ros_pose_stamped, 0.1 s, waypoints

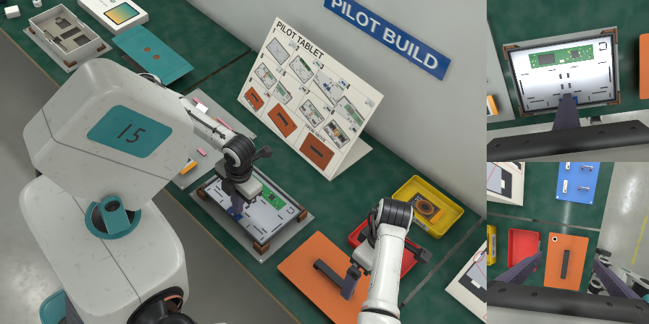R 501 -301 166, 0 0 -100, -99 -12 0, 128. L 415 72 42, 1 0 -100, 12 -99 0, 0. Base. Camera -70 -549 1313, 37 47 -80, 80 -60 3
right_pose: {position: {x: 0.5012, y: -0.3007, z: 0.1656}, orientation: {x: 0.747, y: -0.665, z: 0.001, w: 0.001}}
right_gripper: {position: 0.1280}
left_pose: {position: {x: 0.4151, y: 0.0721, z: 0.0418}, orientation: {x: -0.998, y: -0.058, z: -0.003, w: 0.000}}
left_gripper: {position: 0.0000}
base: {forward: 0.0000, left: 0.0000, turn_left: 0.000}

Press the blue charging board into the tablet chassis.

right_pose: {position: {x: 0.5014, y: -0.3003, z: 0.1651}, orientation: {x: 0.751, y: -0.660, z: 0.001, w: 0.001}}
left_pose: {position: {x: 0.4157, y: 0.0743, z: 0.0468}, orientation: {x: -0.998, y: -0.063, z: -0.002, w: -0.001}}
base: {forward: -0.0001, left: 0.0000, turn_left: 0.000}
